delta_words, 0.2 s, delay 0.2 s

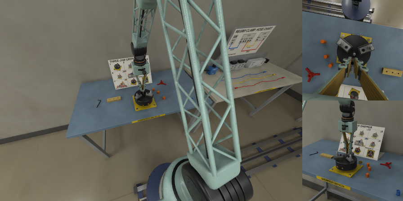R -78 597 688, 1 100 1, -95 1 -30, 12. Camera 745, 0 74 67, 100 0 0

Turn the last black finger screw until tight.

R left 6 away 1 cw 37 close 12
